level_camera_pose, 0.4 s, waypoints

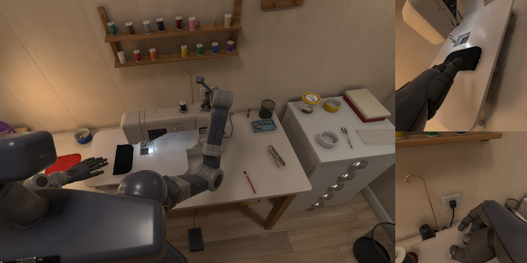R 10 678 734, -50 82 29, 52 2 86, 17, tips 15 25 124, 15 69 126, 7 44 74, -10 40 66, -21 39 60. L -526 906 476, 5 99 15, -61 15 -78, 29, tips 56 -104 74, 27 -144 97, 4 -153 101, -18 -145 98, -40 -123 85. Base. Camera 1749, -3 77 64, 100 4 0
R502670434450582529552502586017t500500500i500500500m500500500r500500500l500500500 L368727369505599515439515422029t500500500i500500500m500500500r500500500l500500500 B500500500

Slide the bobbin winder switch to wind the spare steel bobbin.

R500670434450582529552502585017t500500501 Li500501501
